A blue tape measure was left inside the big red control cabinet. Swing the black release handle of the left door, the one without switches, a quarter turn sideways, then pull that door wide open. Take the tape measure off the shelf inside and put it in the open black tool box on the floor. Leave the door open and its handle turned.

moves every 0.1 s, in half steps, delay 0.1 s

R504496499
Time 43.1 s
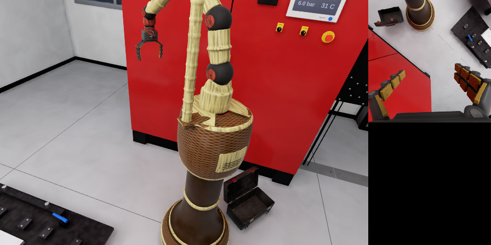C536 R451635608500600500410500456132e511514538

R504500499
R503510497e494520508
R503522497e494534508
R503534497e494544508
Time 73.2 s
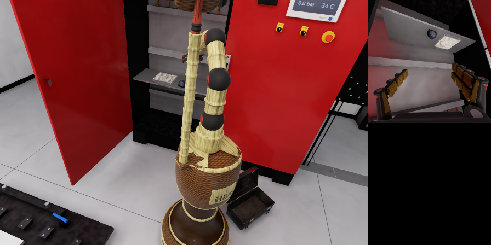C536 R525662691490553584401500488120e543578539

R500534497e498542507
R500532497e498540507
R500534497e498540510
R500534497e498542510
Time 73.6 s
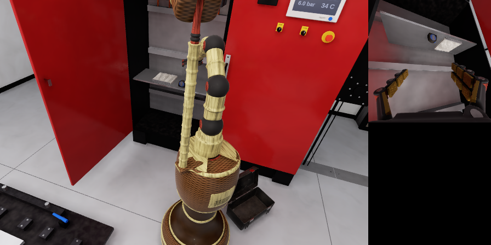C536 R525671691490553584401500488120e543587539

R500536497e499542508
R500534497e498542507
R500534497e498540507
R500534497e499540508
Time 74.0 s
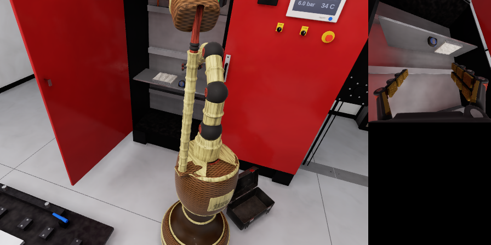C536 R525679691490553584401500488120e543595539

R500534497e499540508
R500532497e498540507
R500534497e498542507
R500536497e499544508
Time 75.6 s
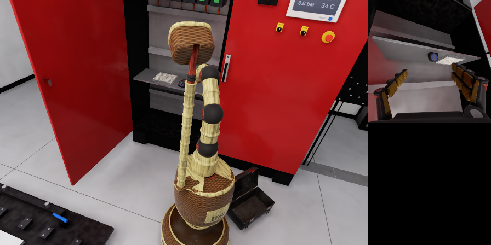C536 R525711691490553584401500488120e543627539

Re498508507
R500498497
hold
Re498504507
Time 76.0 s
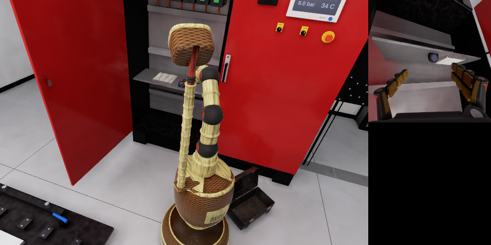C536 R525711691490553584401500488120e543629539

hold
R498500504
R490508528497506500500
R478516554496514498500
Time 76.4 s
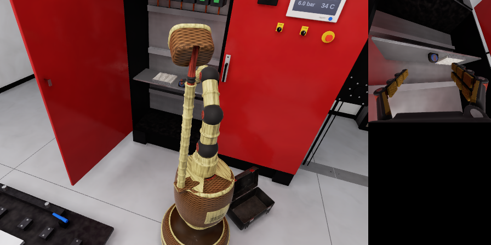C536 R525712692491553584401500489120e543629539

R470524572496520498500
R467526574496522498500
R467526577497522500500
R467526577498522501500
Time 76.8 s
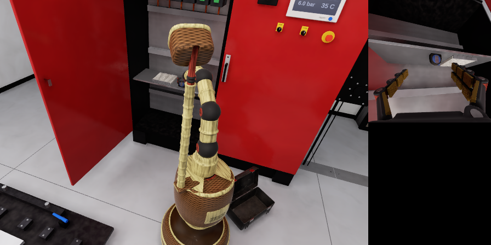C536 R518718708504557582400501504120e536638553

R467526572498522501500
R469524567500520500500
R470522560502518499500
R474522552503518500500
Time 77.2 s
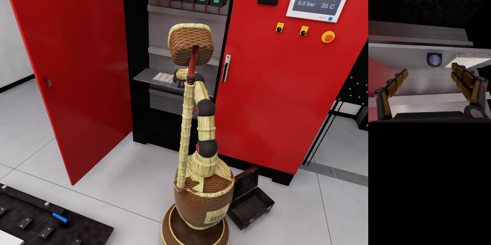C536 R511725724516559579402501520120e528653570

R477518544503516500500
R484514533503512500500
R492504518
hold
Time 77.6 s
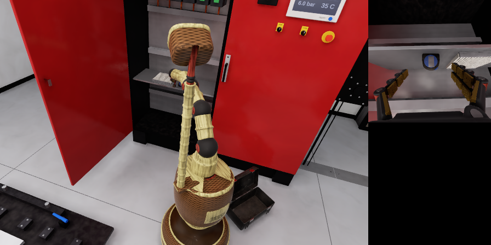C536 R507730733525559577405501530120e521666581

R502494496
hold
hold
hold
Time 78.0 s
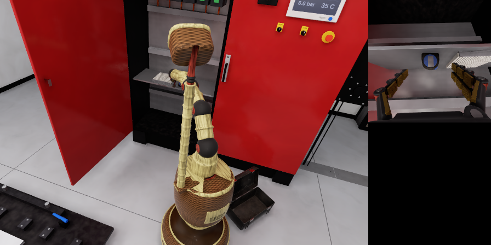C536 R507729733524558577405500530120e521667581

R499496498
hold
hold
R500498500e498526510
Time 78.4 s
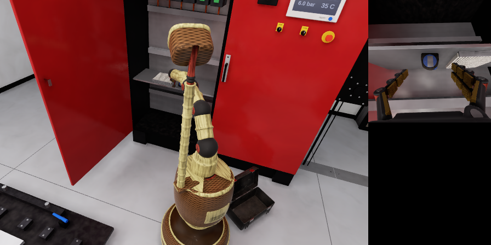C536 R506730734524558578405500530120e520667581

R505508517498498501500
R512522538497498503480
R515528551497498503500
R515536551
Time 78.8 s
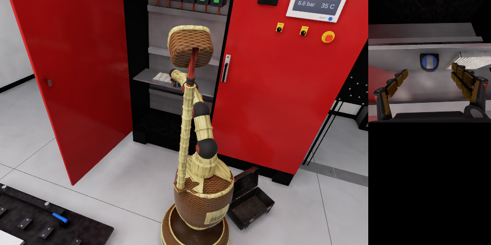C536 R508733740523560577404500529120e521673585

R515534545
R513530536
R509522529
R508518522
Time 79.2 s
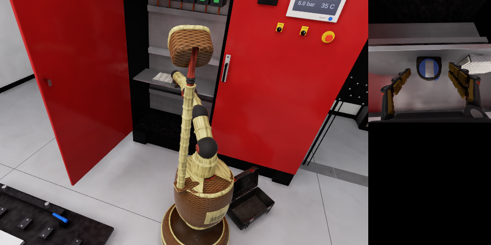C536 R511741750523561576404500529103e521688594

R505508509
R502500499
hold
R500496494500500500460
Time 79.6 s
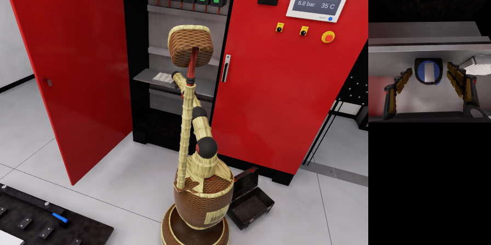C536 R511743752522560576404500528100e522694597

R500498494500500500460
R502498496500500500460
hold
hold
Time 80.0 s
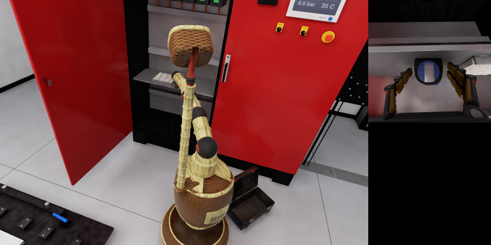C536 R511744753522561576404500528099e522695597

R500496494500500500460
R499496493500500500460
R500496494500500500460
R500496494500500500460
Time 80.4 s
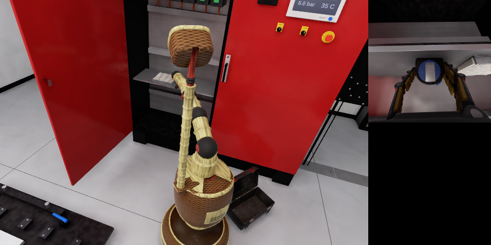C536 R511743753522561576404500529074e522695598

R500496494500500500490
R500496494501500502490
R500496494501500502490
hold
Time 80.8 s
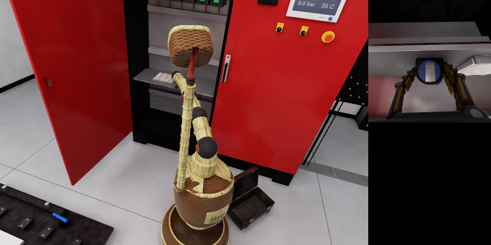C536 R511743753522561576404499529073e522695598

hold
hold
hold
hold
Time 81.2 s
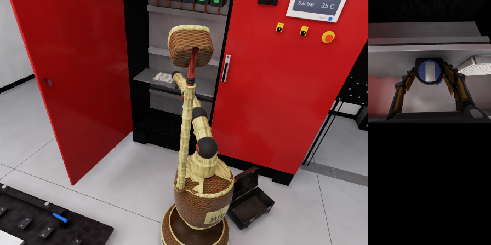C536 R511743753522561576404500529073e522695598

hold
R502496493
R501494492
R502494490
